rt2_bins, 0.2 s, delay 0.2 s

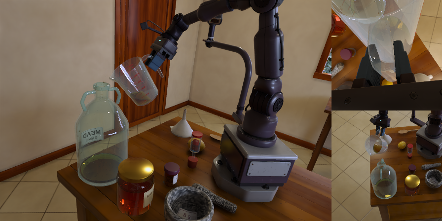R 364 -180 364, 52 16 -84, 30 -95 1, 22. Camera 407 630 532, -13 -91 -39, -99 10 9

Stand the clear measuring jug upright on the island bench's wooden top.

0 117 120 95 134 106 120 255
